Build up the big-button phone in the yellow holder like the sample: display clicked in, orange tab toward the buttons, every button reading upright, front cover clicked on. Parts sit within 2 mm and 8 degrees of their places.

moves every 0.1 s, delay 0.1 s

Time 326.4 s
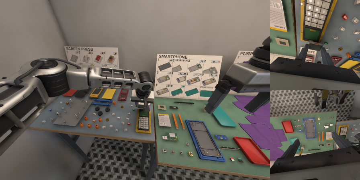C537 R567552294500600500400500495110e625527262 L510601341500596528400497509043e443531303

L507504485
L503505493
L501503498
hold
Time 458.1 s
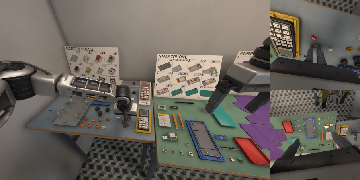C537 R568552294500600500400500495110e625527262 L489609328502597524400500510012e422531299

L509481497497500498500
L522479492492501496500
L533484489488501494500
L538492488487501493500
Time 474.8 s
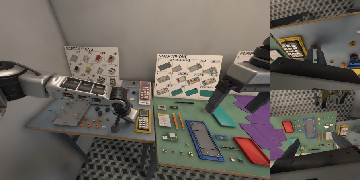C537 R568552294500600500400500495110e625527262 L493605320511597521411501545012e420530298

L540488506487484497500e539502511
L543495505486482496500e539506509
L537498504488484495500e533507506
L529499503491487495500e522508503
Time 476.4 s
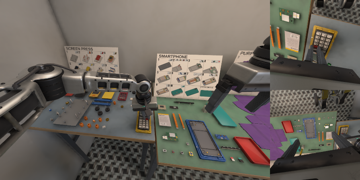C537 R568552294500600500400500495110e625527262 L516604323517598498402517509012e439535302

L500504500
L500504500
hold
L501501502
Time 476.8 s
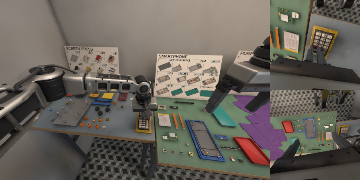C537 R568552294500600500400500495110e625527262 L516605323517598498402517509012e439536302

L500501503
L499501502
L498500502
hold
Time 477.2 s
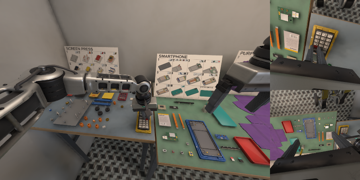C537 R568552294500600500400500495110e625527262 L515605324517598498402518509012e439536303

L500500501
hold
L499500501
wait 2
L499500502500500500514
L499500502500500500507
hold
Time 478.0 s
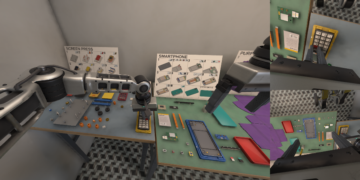C537 R567552294500600500400500495110e625527262 L515605324518598498402518509026e439536303

L500500500
hold
hold
L499498499
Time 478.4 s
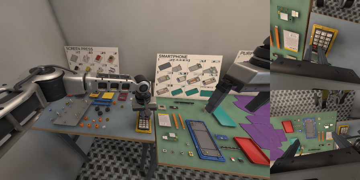C537 R568552294500600500400500495110e625527262 L515605324517598498402518509019e439536302

L499496499
L497493500501504500500
L493492500501512501500
L484493500502523501500
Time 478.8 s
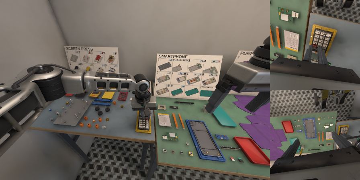C537 R568552294500600500400500495110e625527262 L515603324517598498402518511019e438535302

L475496500503535501500
L470499500503543501500e479498497
L470501499503545500500e479499496
L469501499503546499500e477500495
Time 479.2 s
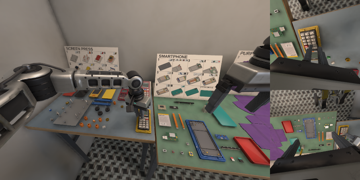C537 R568552294500600500400500495110e625527262 L505601324514599495419515556019e431535301

L470501499503546499500
L470500500503546499500
L470501499503546498500
L469501499503546497500e478500492
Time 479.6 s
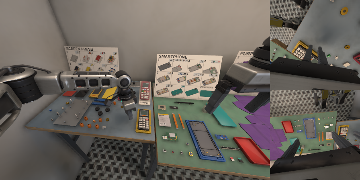C537 R568552294500600500400500495110e625527262 L490602324510599490482511598019e419536298

L469501499502546497500e478498491
L469501500501546497500
L469501499500546496500
L469500498500546496500
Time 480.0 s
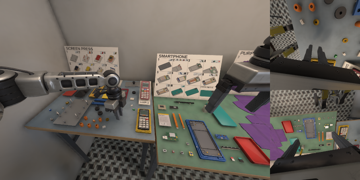C537 R567552294500600500400500495110e625527262 L478602323508599487542508590019e412536295

L469500499500546497500e486500492
L469500500499546497500e488497493
L468501500498546497500e489498493
L467501499497546497500e488500492
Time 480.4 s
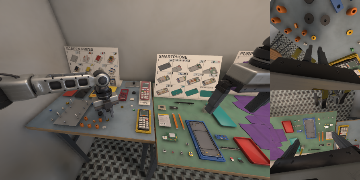C537 R568552294500600500400500495110e625527262 L463602322502598482594504535019e403536290

L468499499497546498500e490500493
L470500498497544499500e490497493
L473500499497540499500
L477503499497533499500
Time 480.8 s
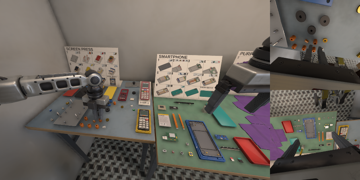C537 R568552294500600500400500495110e625527262 L451602322493598480597502476019e400536287

L483507499498523500500
L489511499499513500500
L495511500500506500500
L499508501
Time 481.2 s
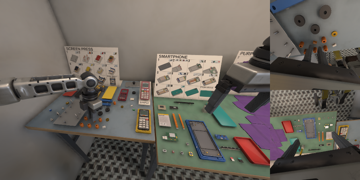C537 R568552294500600500400500495110e625527262 L443605321486597480582500442019e397537285

hold
hold
L501500501
hold
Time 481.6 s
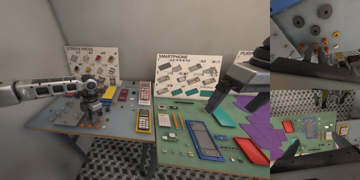C537 R568552294500600500400500495110e625527262 L443607321486597481581500441019e398538285

hold
hold
L500503501500499500500
L500506501
L500507500
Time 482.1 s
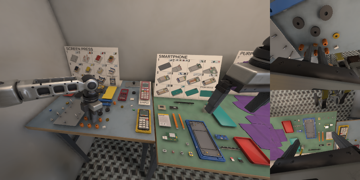C537 R568552294500600500400500495110e625527262 L443608322486597481581500442019e398538286

L500505500
L500503500
L500502499
hold
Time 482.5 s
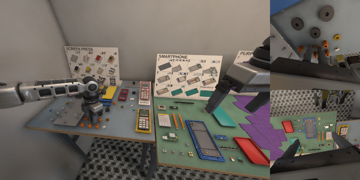C537 R568552294500600500400500495110e625527262 L443610322486597481581500442019e398539286

L500501500
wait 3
L500500500500500500492
hold
hold
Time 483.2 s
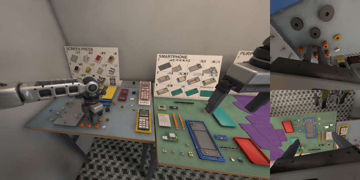C537 R568552294500600500400500495110e625527262 L443610322486597481581500442013e398539286

L500500500500500500495
hold
L500500500500500500495
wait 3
L500499500
L502493500
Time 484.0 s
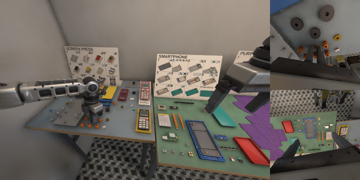C537 R568552294500600500400500495110e625527262 L443610322486597481581500442012e398539286

L504482500
L509478500500491500500
L516482500501475501500e504490504
L523489500503463501500
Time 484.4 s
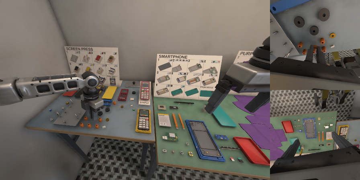C537 R568552294500600500400500495110e625527262 L447602322489597479590501457012e399536287

L529495500504457501500
L531499500503454501500
L532501500503453502500
L531501501502453503500e512500508
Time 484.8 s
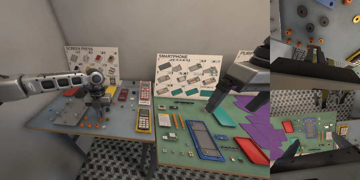C537 R568552294500600500400500495110e625527262 L460601322501598481597504523012e403536289

L531499502502454503500e512496508
L531499502502453504500e515497509
L531500501501453504500e514499508
L530501501500453503500e515500508
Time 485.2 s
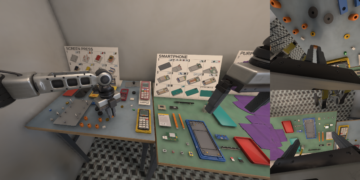C537 R568552294500600500400500495110e625527262 L472601323506599485566507575012e407536292

L528501502499453503500e516500508
L528501502498453504500e519498509
L529500502498453503500e520497509
L529500501498453503500e520498508
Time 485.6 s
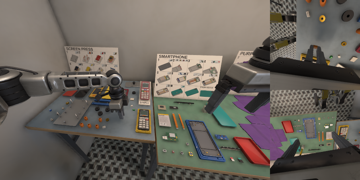C537 R568552294500600500400500495110e625527262 L486601324510599490492511599012e417535297

L530499501497453502500e520498507
L530499501496453501500e522498507
L530498500496453501500
L528499499496454501500
